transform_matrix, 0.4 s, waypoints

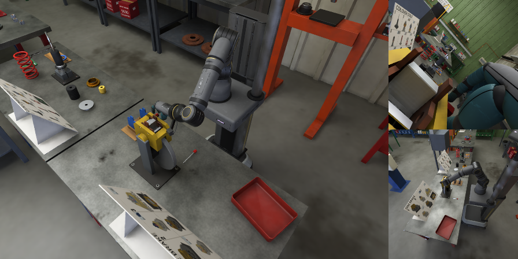R 454 -19 275, -1 -50 -86, -1 -86 50, 15, tips 13 20 105, 13 58 106, 6 37 62. Base. Camera 904 569 987, -51 -44 -74, -65 76 0
matrix: 1.000 -0.008 -0.009 0.454 -0.011 -0.865 -0.502 -0.019 -0.004 0.502 -0.865 0.275; gripper: 0.015; thumb: 0.013 0.020 0.105; index: 0.013 0.058 0.106; middle: 0.006 0.037 0.062
base: 0.000 0.000 0.000

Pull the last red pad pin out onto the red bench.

matrix: 1.000 -0.008 -0.009 0.454 -0.011 -0.865 -0.502 -0.020 -0.004 0.502 -0.865 0.275; gripper: 0.002; thumb: 0.013 0.030 0.105; index: 0.013 0.049 0.106; middle: 0.006 0.036 0.062
